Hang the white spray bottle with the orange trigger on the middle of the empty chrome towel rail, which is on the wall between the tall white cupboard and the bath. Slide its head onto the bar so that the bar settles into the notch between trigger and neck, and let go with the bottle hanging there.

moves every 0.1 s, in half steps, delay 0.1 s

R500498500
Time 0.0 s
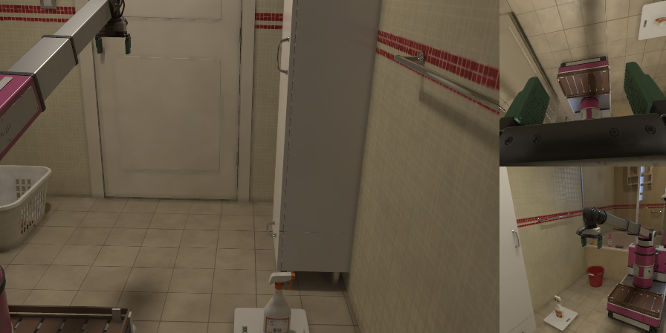C521 R373568713500600500600500501094e370526690

R503502499
R508508495500502500500
R519522490503506499500
R532536484503512497500
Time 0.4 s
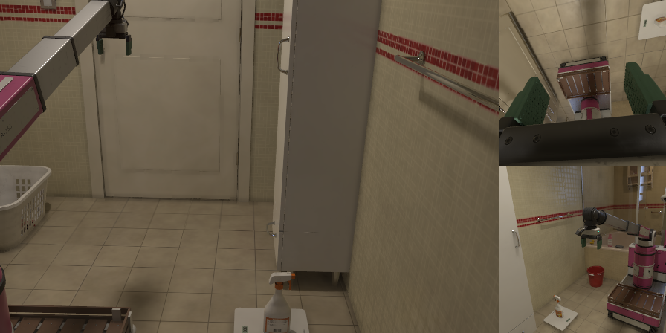C521 R375570712500600500600500499094e372529688

R546552474504516495500
R559566468504518495500
R566576465507520494500
R567578463507522494500
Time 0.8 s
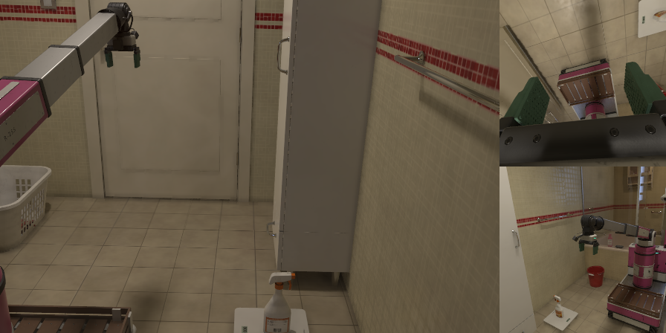C521 R386584706504600503599496486094e380541681

R570580462507524494500
R569580464507522494500
R569580464507522494500
R567580463505522493500
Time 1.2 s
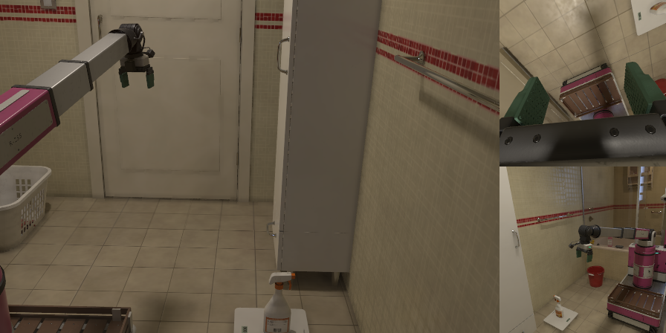C521 R400601698509599507595493470094e391557671

R570580462505522493500
R570580462507522494500
R568580461507524494500
R570580462507524494500
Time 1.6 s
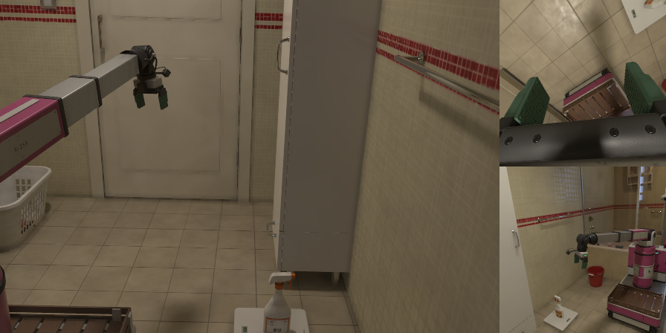C521 R415618690515598509588491454094e401573662

R569578464505522493500
R569578464505522493500
R567580463507522494500
R570580462507522494500
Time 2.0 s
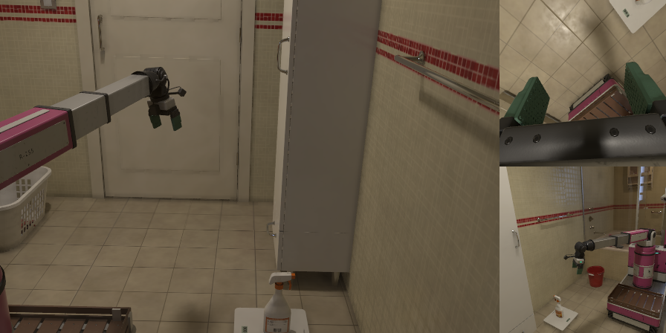C521 R429635682521597510579490440094e412589654

R568580461507522494500
R570578462505524491500
R568578461505524493500
R568580461507522494500
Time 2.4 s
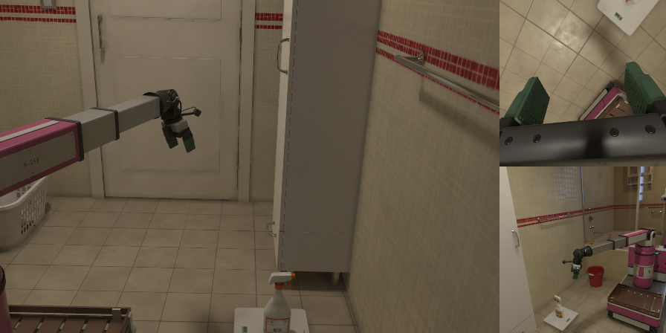C521 R444653674527596510567489427094e422605646

R570578462507522494500
R568578461507522494500
R570580462505522493500
R568580461505522493500
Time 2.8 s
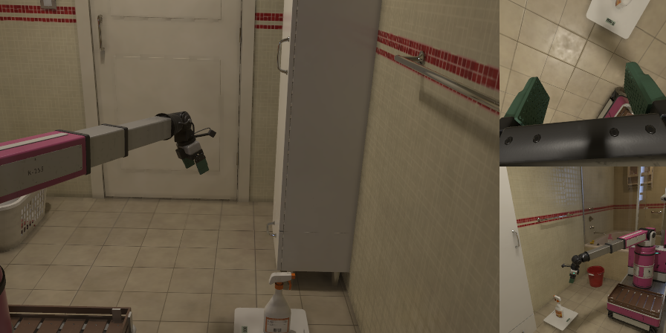C521 R458670666533594510555490417094e432621639

R570580462505522493500
R568578461507522494500
R568578461507524494500
R566578461507524494500
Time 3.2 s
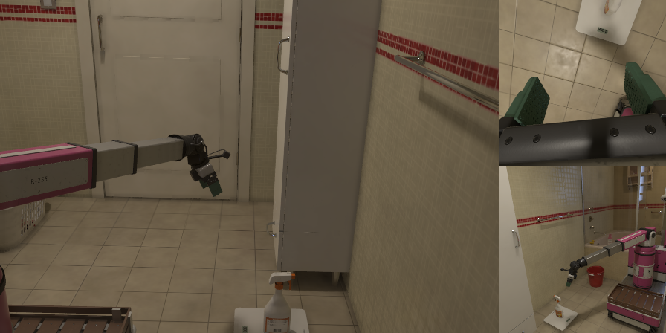C521 R473687658538592508540492409094e443637633

R570578462505522493500
R568578461505522493500
R568580461507522494500
R568578461507522494500
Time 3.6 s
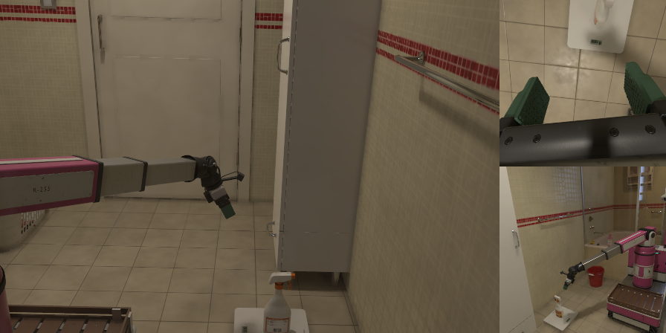C521 R487704650543590506524495403094e454654627

R557566466507526492500
R539544476508532490500
R535540481507528492500
R543554477504518495500
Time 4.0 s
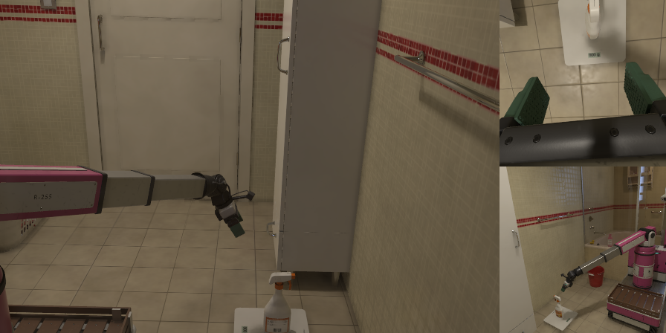C521 R498716644549587501504499400094e461666624

R551574476501508498500
R553584477
R554590480
R551592485500500500500
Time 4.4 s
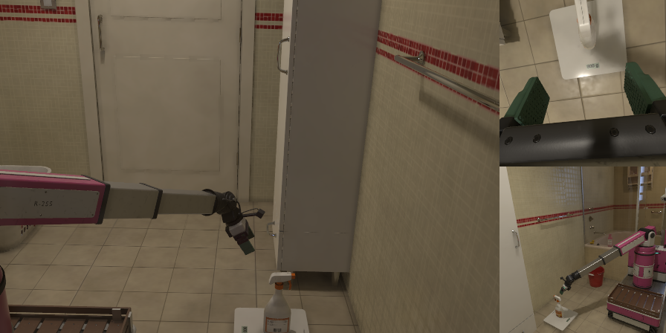C521 R509733639550587500500500400094e471682621

R542584490
R532570495
R520550499
R513532500
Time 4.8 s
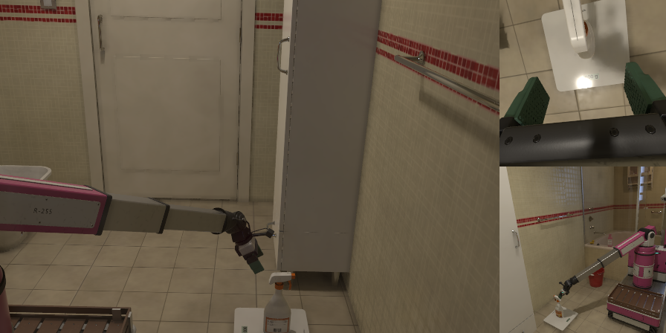C521 R516749638550587500500500400094e478696620

R506514500
R503504499
hold
hold
hold
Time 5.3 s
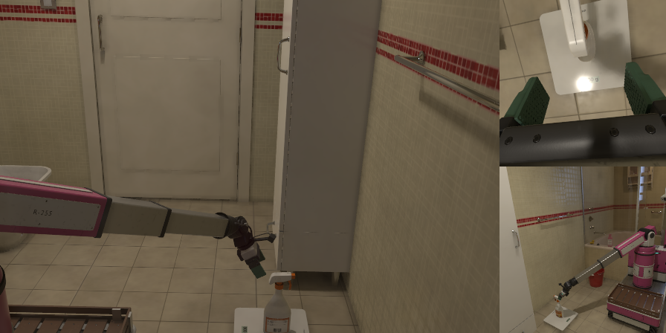C521 R517751638550587500500500400094e479698620

hold
hold
R497496501
hold
R500496500
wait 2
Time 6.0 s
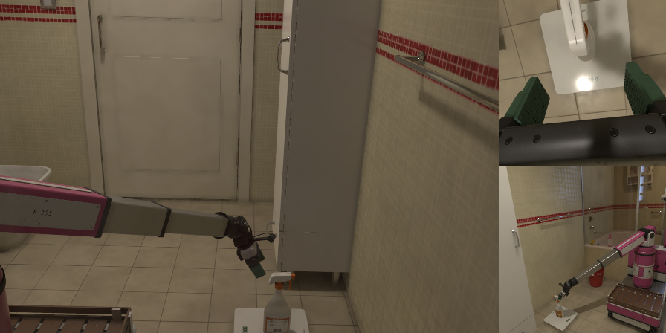C521 R517751638550587500500500400094e479698620

R506502500500500500496
R516508502501500498485
R533520502
R546528502500500500486
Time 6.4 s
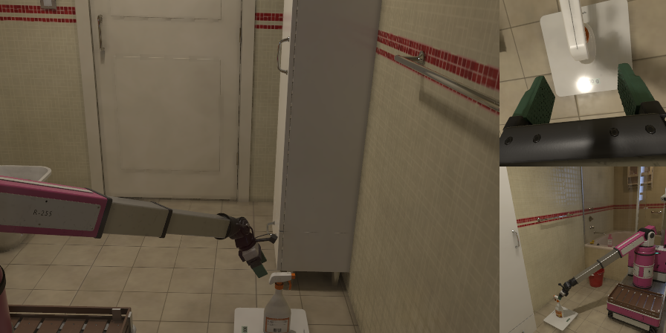C521 R520753638550586500500500400079e482700621

R552532502500498500500
R550532504500498500493
R546530502
R542526501500500500496
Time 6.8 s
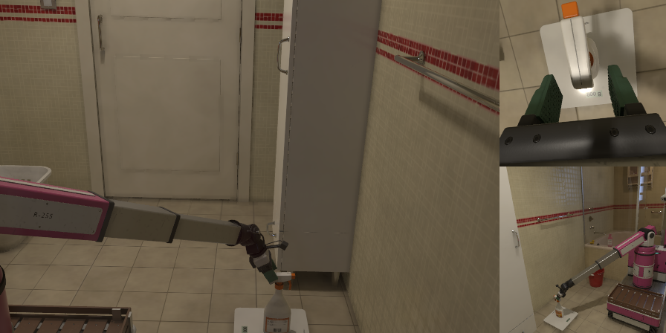C521 R531760638550587500501500400058e492707622

R530520500
R519512501
R510504502
hold
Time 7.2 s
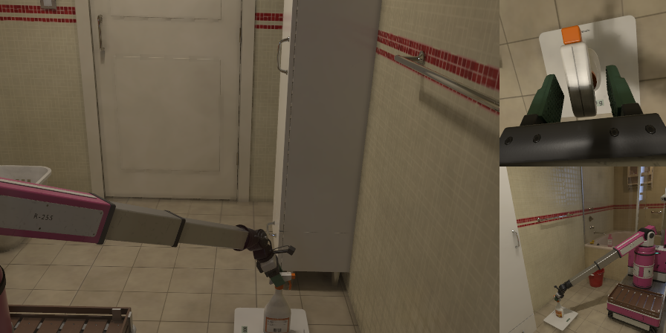C521 R536764639550587500501500400054e497711622

R500496500500500500460
R498496499500500500460
R498498499500500500476
hold
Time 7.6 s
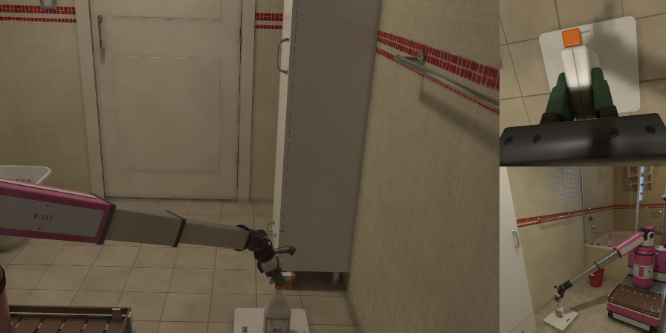C521 R536764638550587500501500400024e497710622

R500498500
hold
hold
R500488500
R500476500
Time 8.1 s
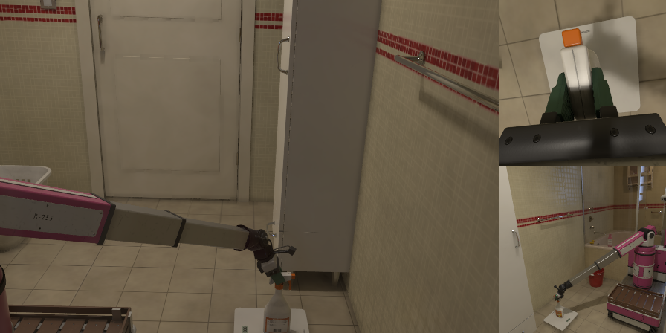C521 R536764638550587500501500400024e497710622

R500454500
R500434500501500498500
R500406496
R500390489
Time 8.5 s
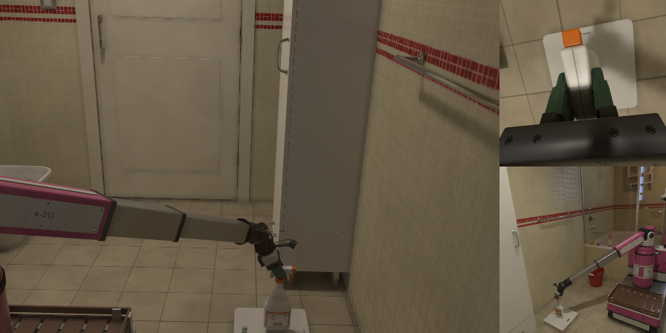C521 R536752638550587501501500400024e497700621

R503376480
R507376469
R512376455
R515380448501500496500
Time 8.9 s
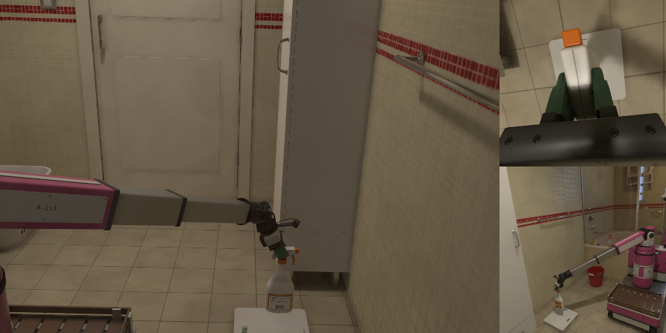C521 R538728632549587501501500400024e498677615

R516386440
R519386437500500496500
R519388432
R518388434
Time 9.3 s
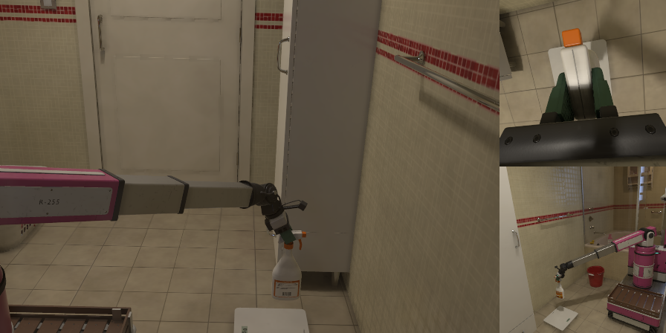C521 R542705619551586500501500400024e500657602

R519388432
R518388434
R520388435501500496500
R518388434
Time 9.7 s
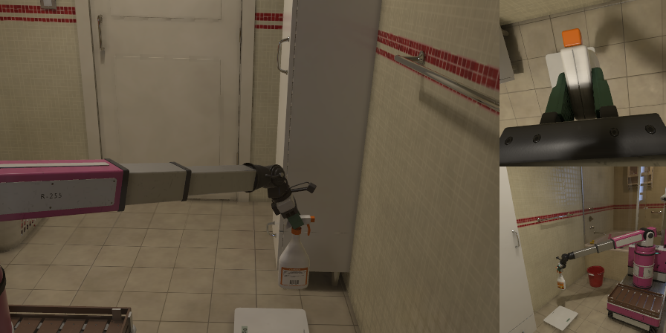C521 R546683605551586501501500400024e503636589

R519390432
R519388432500500496500
R518388434
R518388434
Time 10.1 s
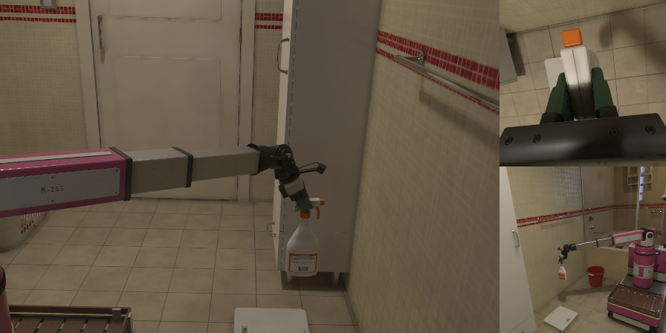C521 R550661591552586501501500400024e505617575

R518390434
R521388433
R518388434
R518388434500502496500
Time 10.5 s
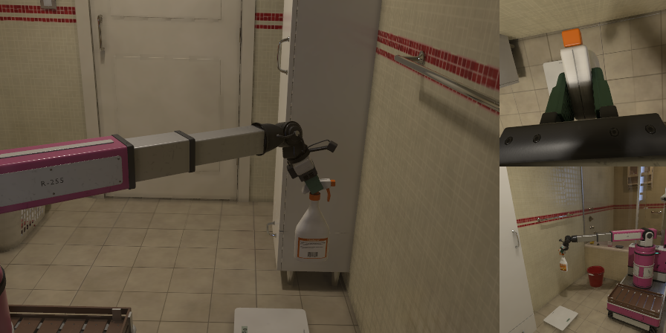C521 R554639576552586501501500400024e508597563

R518390434
R519388432
R518388434501500496500
R518388434
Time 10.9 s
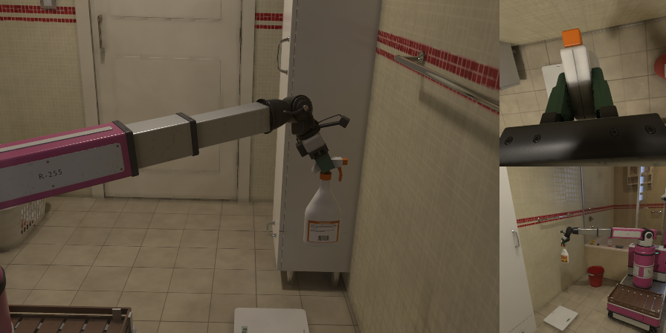C521 R558617562552585501501500400024e511578550

R518388434
R518388434500500496500
R518390434
R518390434
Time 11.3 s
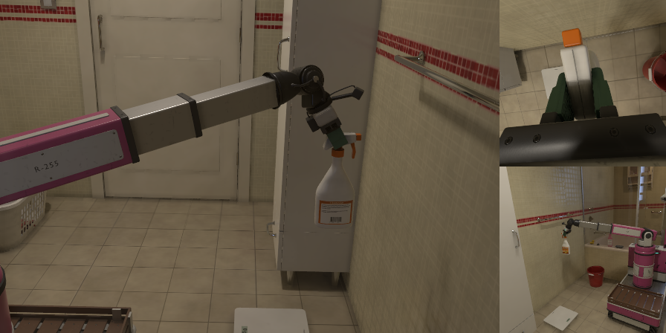C521 R562595549553585501501501400024e514559538

R518388434
R520388435500500496500
R520388435
R519388437500500494500
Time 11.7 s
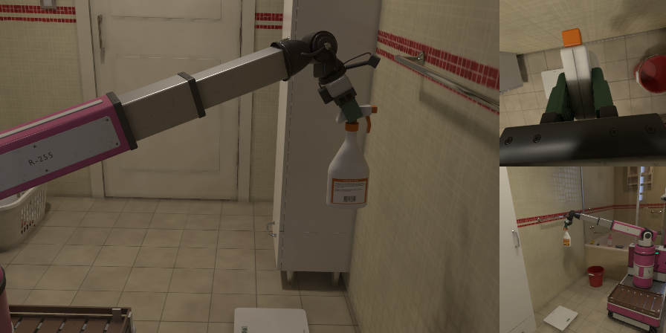C521 R567573534554584501501500400024e518539525

R523384443499500491500
R529384451500500489500
R534386461500500487500
R535394475500500487500
